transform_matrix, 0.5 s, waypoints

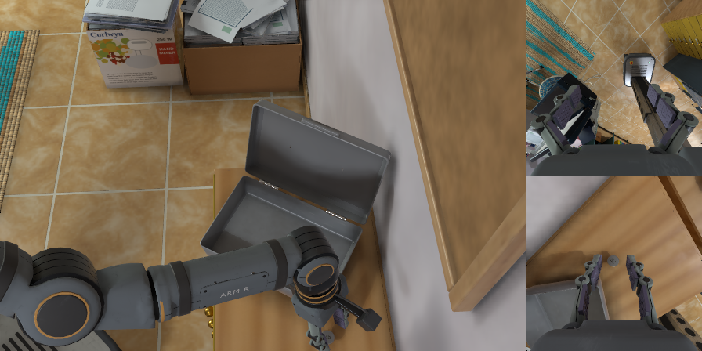R 467 -629 47, 2 -27 -96, -100 -7 0, 42. L 403 336 431, 0 0 -100, 0 -100 0, 106. Camera 188 -743 998, 38 36 -85, 67 -74 -1
right matrix: 0.072 -0.997 0.016 0.467 -0.960 -0.074 -0.270 -0.629 0.271 0.004 -0.963 0.047; gripper: 0.042
left matrix: 1.000 0.001 -0.001 0.403 0.001 -1.000 0.002 0.336 -0.001 -0.002 -1.000 0.431; gripper: 0.106

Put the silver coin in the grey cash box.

right matrix: 0.074 -0.997 0.021 0.468 -0.959 -0.076 -0.275 -0.629 0.275 0.000 -0.961 0.043
left matrix: 1.000 0.000 -0.001 0.402 0.000 -1.000 0.001 0.336 -0.001 -0.001 -1.000 0.432
